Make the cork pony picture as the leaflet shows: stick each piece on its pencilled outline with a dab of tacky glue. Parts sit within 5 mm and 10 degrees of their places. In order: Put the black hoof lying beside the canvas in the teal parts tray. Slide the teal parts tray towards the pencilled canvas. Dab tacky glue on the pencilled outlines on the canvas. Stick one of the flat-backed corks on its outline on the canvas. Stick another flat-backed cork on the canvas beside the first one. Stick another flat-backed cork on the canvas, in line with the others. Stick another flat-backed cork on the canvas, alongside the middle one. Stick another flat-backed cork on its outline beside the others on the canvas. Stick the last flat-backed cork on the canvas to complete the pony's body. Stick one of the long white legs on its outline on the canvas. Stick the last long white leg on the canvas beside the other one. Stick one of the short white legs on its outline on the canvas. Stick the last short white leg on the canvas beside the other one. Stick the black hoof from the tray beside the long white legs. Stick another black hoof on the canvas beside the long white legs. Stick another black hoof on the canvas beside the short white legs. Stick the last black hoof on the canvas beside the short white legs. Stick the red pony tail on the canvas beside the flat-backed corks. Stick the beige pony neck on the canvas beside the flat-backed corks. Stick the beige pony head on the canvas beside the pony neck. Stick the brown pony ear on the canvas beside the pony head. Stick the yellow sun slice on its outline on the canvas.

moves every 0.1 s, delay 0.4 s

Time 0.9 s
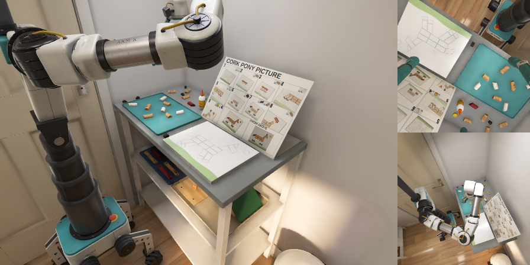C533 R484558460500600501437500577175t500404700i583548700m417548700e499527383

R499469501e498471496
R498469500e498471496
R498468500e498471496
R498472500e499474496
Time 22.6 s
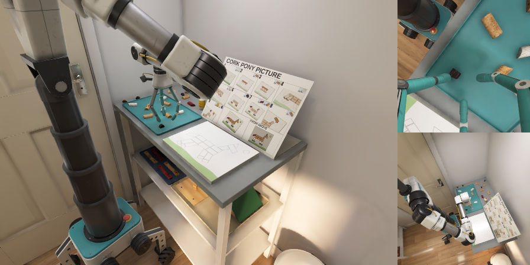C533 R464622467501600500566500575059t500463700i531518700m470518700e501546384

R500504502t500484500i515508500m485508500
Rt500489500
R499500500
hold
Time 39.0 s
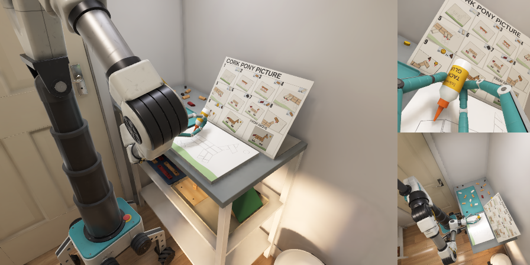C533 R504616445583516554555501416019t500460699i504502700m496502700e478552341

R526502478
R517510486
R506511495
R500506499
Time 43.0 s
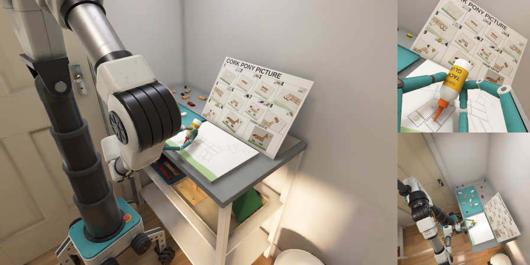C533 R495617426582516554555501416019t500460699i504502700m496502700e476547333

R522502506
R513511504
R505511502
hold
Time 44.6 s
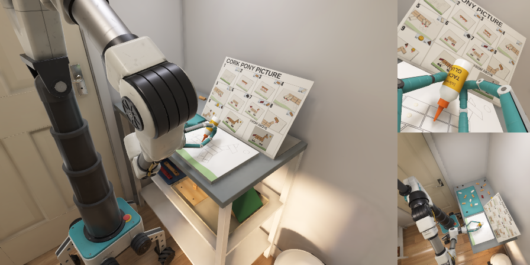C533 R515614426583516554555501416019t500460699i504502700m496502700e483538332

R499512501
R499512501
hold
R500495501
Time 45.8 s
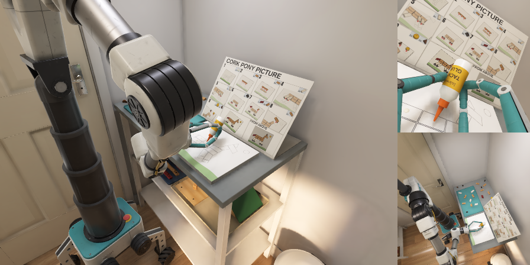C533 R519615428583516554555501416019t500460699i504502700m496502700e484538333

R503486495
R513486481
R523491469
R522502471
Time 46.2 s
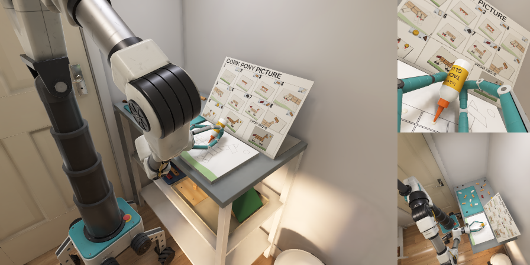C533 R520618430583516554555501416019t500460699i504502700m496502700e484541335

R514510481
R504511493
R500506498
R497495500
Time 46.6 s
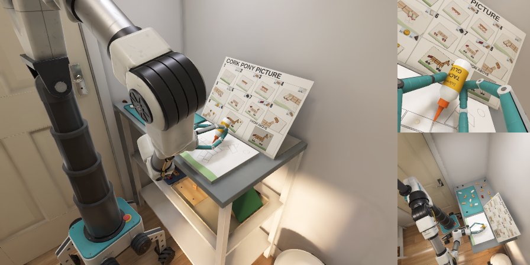C533 R525615424583516554555501416019t500460699i504502700m496502700e486535332

R495487498
R489486493
R483491489
R485502489
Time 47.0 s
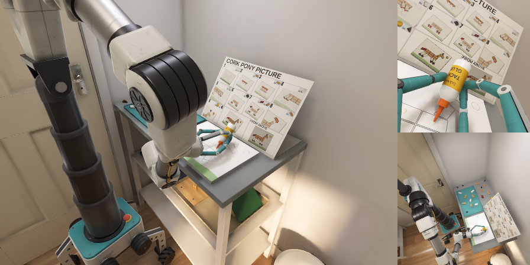C533 R527618420582516554555501416019t500460699i504502700m496502700e486534331

R490511493
R496511497
hold
R497495500
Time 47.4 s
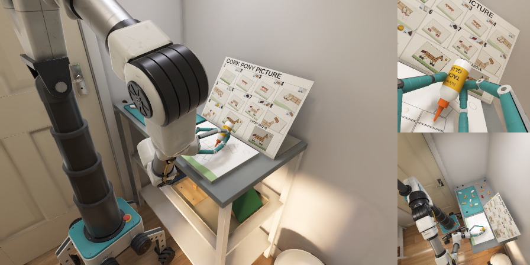C533 R524615418583517554555501416019t500460699i504502700m496502700e486532330

R493487499
R483486495
R474491491
R476502491
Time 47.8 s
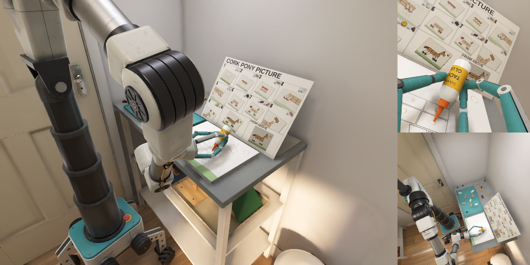C533 R523618417583516554555501416019t500460699i504502700m496502700e485534330

R484510494
R493511497
R497506499
R498495499
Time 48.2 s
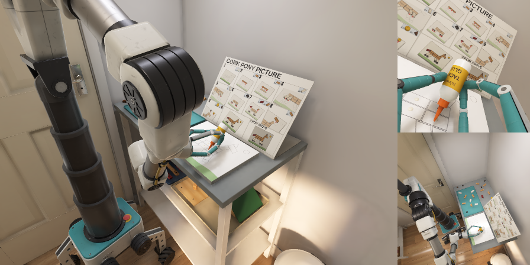C533 R518615415583516554555501416019t500460699i504502700m496502700e485532329

R496487497
R493486488
R490492481
R490503482
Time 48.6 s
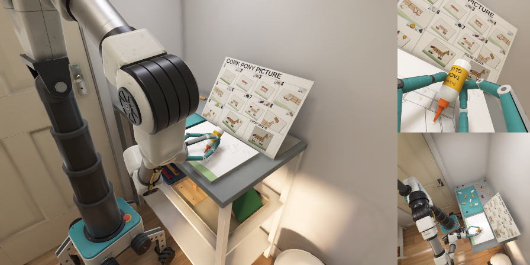C533 R515618414583516554555501416019t500460699i504502700m496502700e483535329

R493511489e498505502
R496511496
R499506500
R500495499
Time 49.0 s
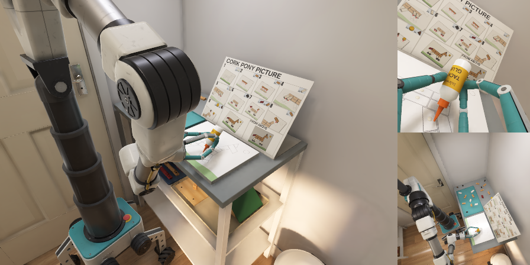C533 R513615409583517554555501416019t500460699i504502700m496502700e483531326

R501486497
R507486489
R512490483
R511495484
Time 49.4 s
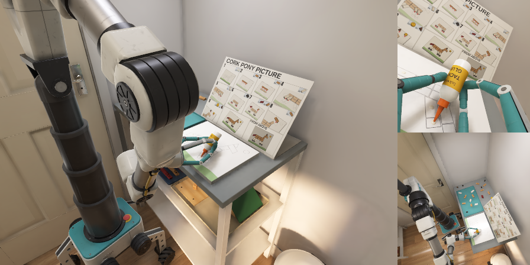C533 R512618408583516554555501416019t500460699i504502700m496502700e483533327

hold
R502498497
hold
hold
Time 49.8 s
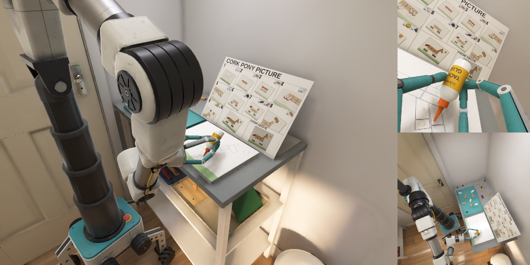C533 R515615405583516554555501416019t500460699i504502700m496502700e484529326

R501507500
R501513500
R501513501
hold
R500495502
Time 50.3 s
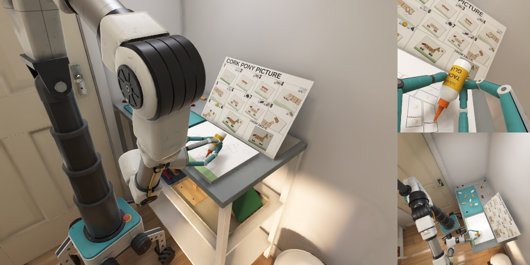C533 R516614403583516554555501416019t500460699i504502700m496502700e485527326

R501487504
R504486512
R507492520
R507503520
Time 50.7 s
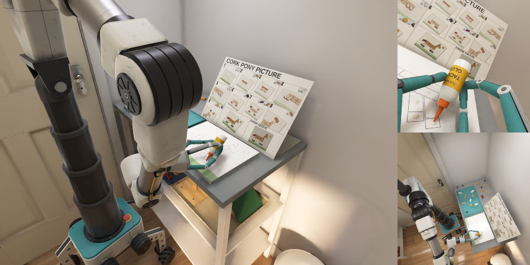C533 R517618403583516554555501416019t500460699i504502700m496502700e484530326

R504511513
R501512505
R500505502
R501495501
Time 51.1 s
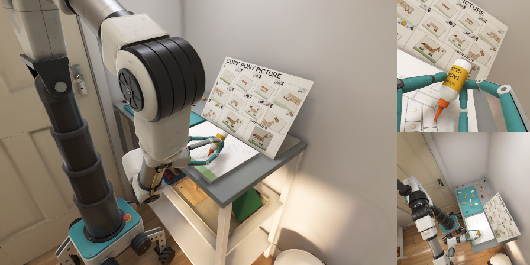C533 R518615407583516554555501416019t500460699i504502700m496502700e485529327

R504486504
R518484514
R532487525
R545493535
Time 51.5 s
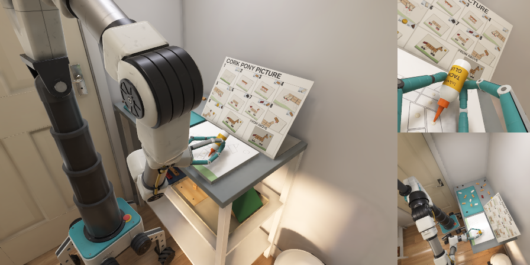C533 R519618409583516554555501416019t500460699i504502700m496502700e484531328

R548501538
R537508529
R521514517
R507512506
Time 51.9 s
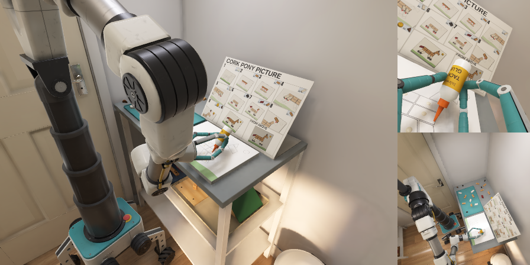C533 R526614413583516554554501416019t500460699i504502700m496502700e487529329

R501506502
R501494500
R503486500
R512486497
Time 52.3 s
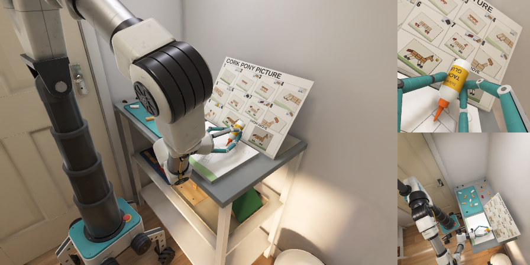C533 R537617422583516554554501416019t500460699i504502700m496502700e488533332

R519491495
R518502496
R511510497
R503511499
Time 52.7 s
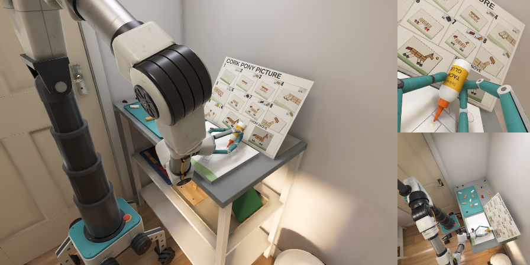C533 R538616422583516554555501416019t500460699i504502700m496502700e488531332

R500505500
R499495501
R502486503
R508486511e507493503
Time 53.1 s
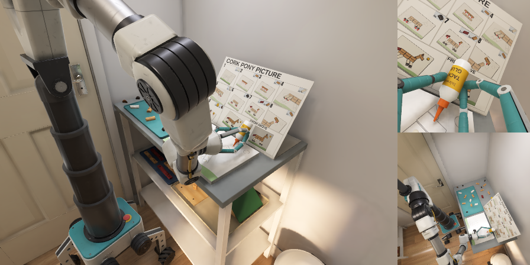C533 R543617421583516554555501416019t500460699i504502700m496502700e489531332

R513491518
R512502517
R507511510
R501511504
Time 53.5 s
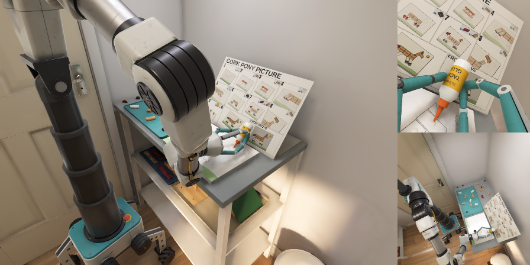C533 R544617421583516554555501416019t500460699i504502700m496502700e489531332

R499505500
R499494498
R501486496
R507484489
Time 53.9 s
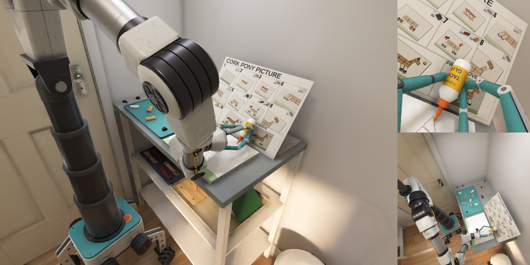C533 R548616426583516554554501416019t500460699i504502700m496502700e490532335

R513486481
R518493474
R520500471
R515509478
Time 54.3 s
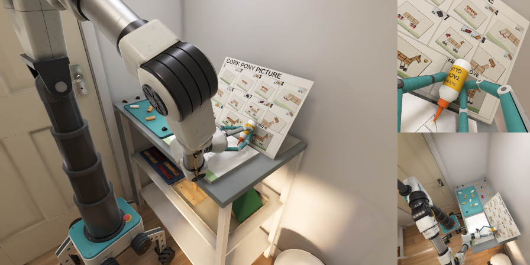C533 R548616425583516554555501416019t500460699i504502700m496502700e491531334

R508514487
R502512495
hold
R499494500
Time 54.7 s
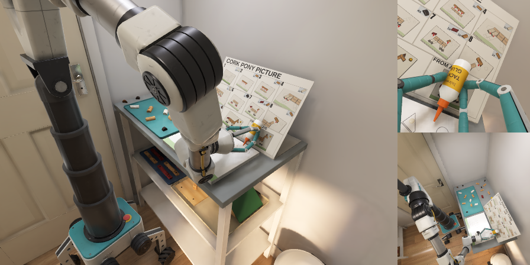C533 R554615418583516554555501416019t500460699i504502700m496502700e492526332

R498487500
R499485500
hold
hold
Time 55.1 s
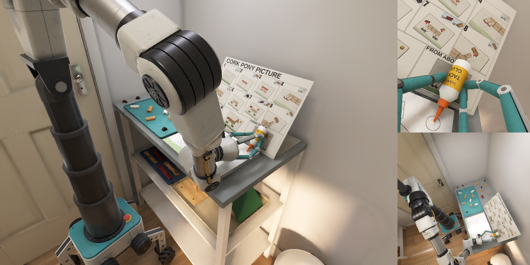C533 R555618415583516554555501416019t500460699i504502700m496502700e491528333

hold
hold
R498493501
R497488503
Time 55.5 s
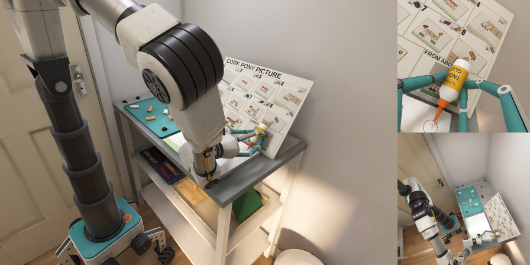C533 R555615415583516554555501416019t500460699i504502700m496502700e492526332

R490482511501501501500
R481480522503501503500
R469482536510504509500
R460485547519507516500
R455489553529513525500
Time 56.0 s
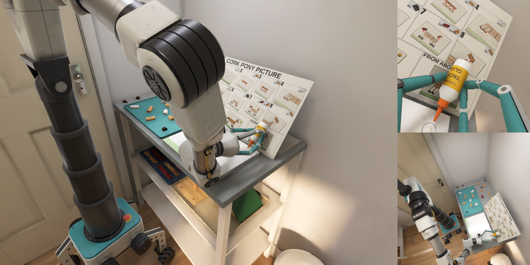C533 R555612416583516554554502416019t500460699i504502700m496502700e492524331

R454491554537517531500e493532514
R455493553543521534500
R456494552546523535500
R457494551547525534500
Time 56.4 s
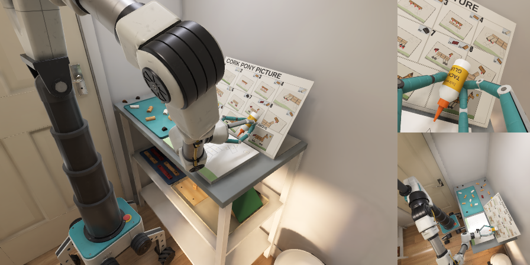C533 R546608427583519552549517415019t500460699i504502700m496502700e492525331

R457494551547527533500
R457494551547529531500
R457494551547531529500
R457494550547532527500
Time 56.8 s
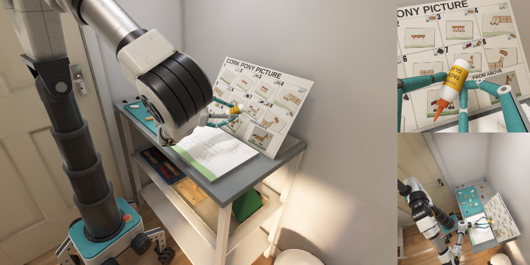C533 R531606445585530543509572432019t500460699i504502700m496502700e487541338

R457494550547534525500
R457494549547535523500
R458495549547537521500e436548568
R459496550547538518500e434540573
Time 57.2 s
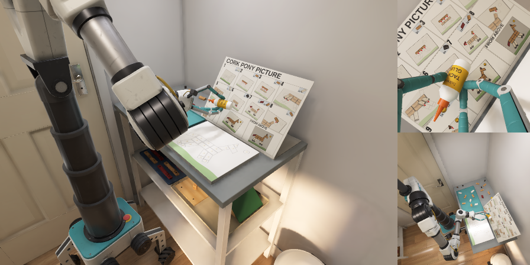C533 R520606458586539534470591473019t500460699i504502700m496502700e478556347

R460497551547539516500e434531577
R462498553547540514500e434522581
R465499555546541512500e437512583
R471502559544540509500e445502585
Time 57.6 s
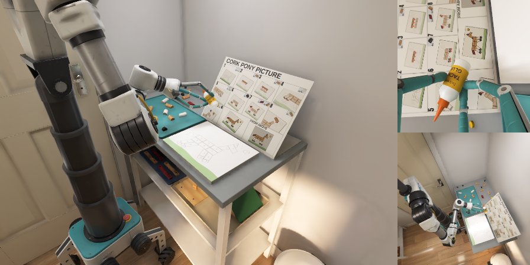C533 R507605473586546522448578535019t500460699i504502700m496502700e459576366

R479506561540537507500
R491510562533531504500
R503514560525524503500
R517517548516515502500
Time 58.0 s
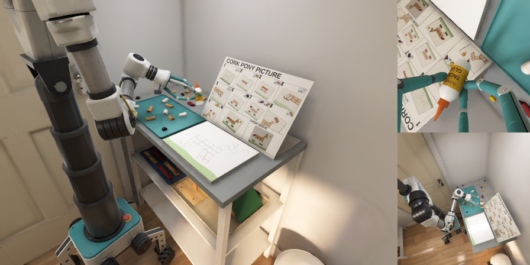C533 R496605488585552509467539586019t500460699i504502700m496502700e438584392

R527519534509508501500
R529523518
R526525507
R517523501
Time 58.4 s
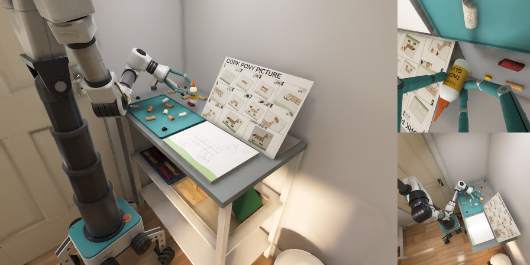C533 R494610509584555498500503600019t500460699i504502700m496502700e426579422

R509517500
R502510500
hold
R498501500
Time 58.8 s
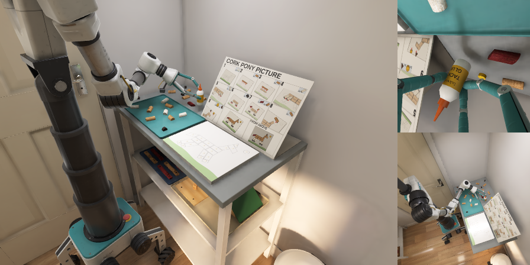C533 R503618513584555497504500600019t500460699i504502700m496502700e430577427

hold
hold
hold
R498502500
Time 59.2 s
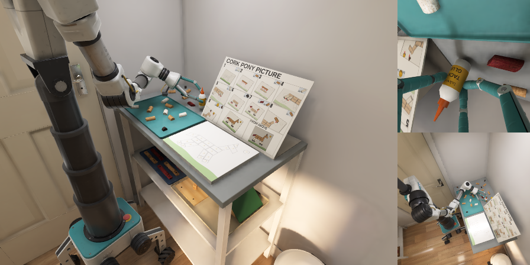C533 R504621513583555498503499600019t500460699i504502700m496502700e431577427

R498505500
R499506500
R499505500
hold
R499501500
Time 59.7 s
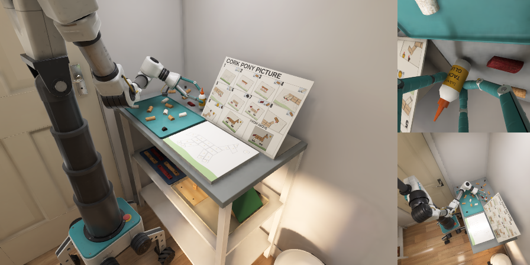C533 R504621513583555498503499600019t500460699i504502700m496502700e431577427

hold
hold
hold
hold
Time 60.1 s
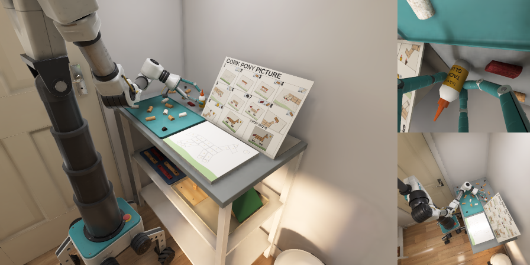C533 R504623513583555498503499600019t500460699i504502700m496502700e431577427

Rt500490501i502502500m498502500
hold
Rt500490501
Rt500493500
Rt500497499
R498499500t500500499
hold
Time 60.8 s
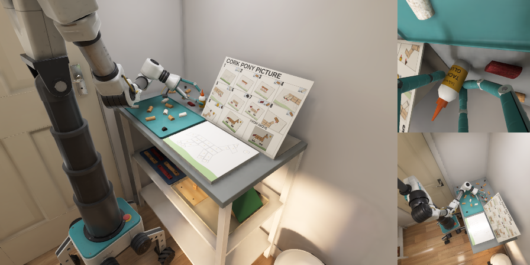C533 R504623513583555498503499600027t500453700i506503700m494503700e431577427

Rt500501500
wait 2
R495497502
R490495504
R478492505
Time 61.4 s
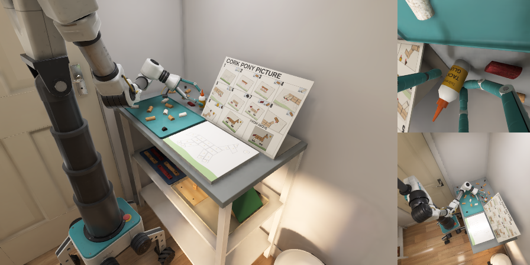C533 R504623513583555498503499600031t500448699i506503700m494503700e431577427

R467491504501501500500
R461491503504503505500
R461492502507505511500
R466493503511509519500e481498505
R471494502513512524500e490497506
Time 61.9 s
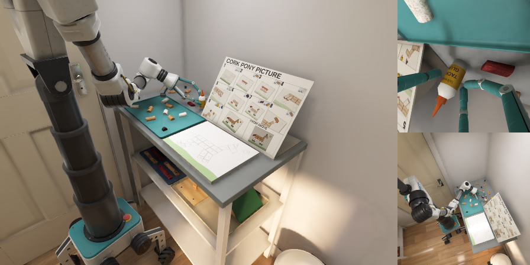C533 R499622515583555498503499600031t500448699i506503700m494503700e428577428

R475494503514515528500e499495509
R477495502514516531500e502494512
R477496503513518532500e504493514
R477496502512519532500e505492515
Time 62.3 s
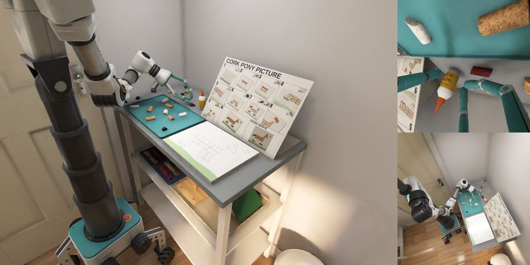C533 R488621515575566498509492599031t500448699i506503700m494503700e422577428

R477497502510519532500e510492515
R479498502508519531500e514493514
R481499502506518528500e519494512
R482500502504516525500e522495508
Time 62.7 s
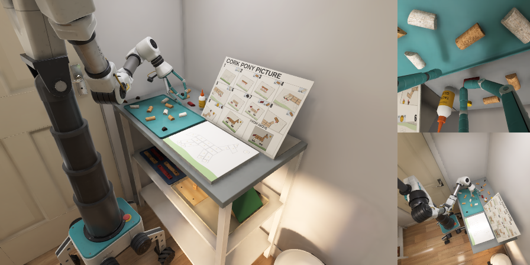C533 R478621516546589499534484593031t500448699i506503700m494503700e422575432

R483502502502514520500e520496504
R483505502501510516500e517498501
R487508501501507510500e511499500
R491509501
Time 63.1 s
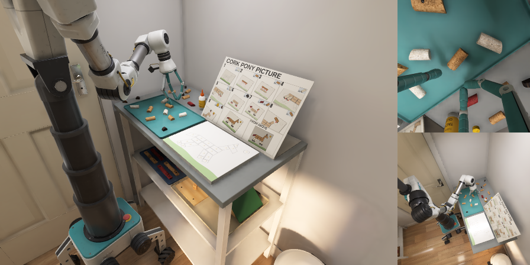C533 R470622517516599500556491582031t500448699i506503700m494503700e427573436

R495507500
R497504500500500501500
hold
hold
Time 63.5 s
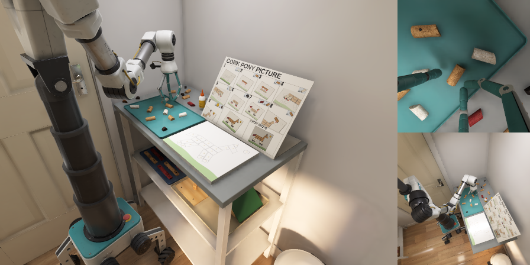C533 R465624517502600500564499577031t500448699i506503700m494503700e431573436

hold
R500507499500501500500t500503500i497498500m504498499
R500514499500502500500t500505500i496498500
R501516499t500505500
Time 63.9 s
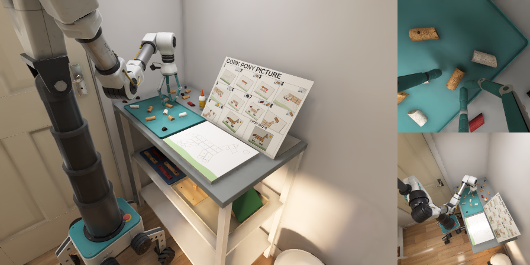C533 R465625517501600500564499577031t500448699i506503700m494503700e431573435

R500513500t500505500
Rt500505500
Rt500505500
Rt500505500
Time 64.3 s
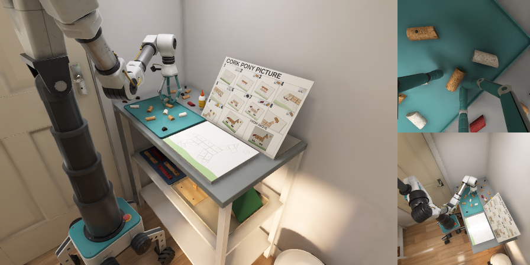C533 R465629517501600500565500576026t500453699i505502700m495502700e431573435

Rt500505500
Rt500505500
Rt500505500
Rt500505500
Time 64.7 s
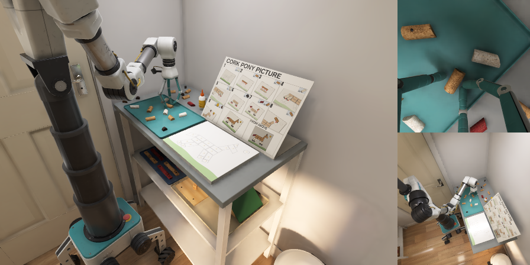C533 R465630517501600500566499575021t500459699i505501700m494502700e431573435

Rt500505500
Rt500505500
Rt500505500
Rt500501500i497499499
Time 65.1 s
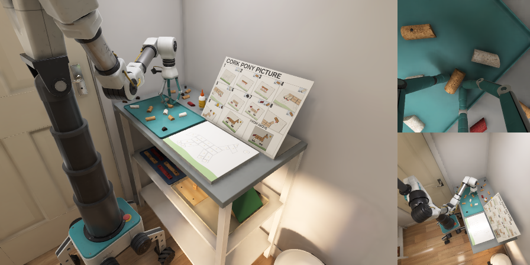C533 R465630517501600500566499575017t500466699i505501700m494501700e431573435

Rt500505499i492496497m509497497
Rt500509497i486493494m514494494
Rt500511497i484492493m516492493
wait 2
Rt500507499i487494495m513494495e510502496
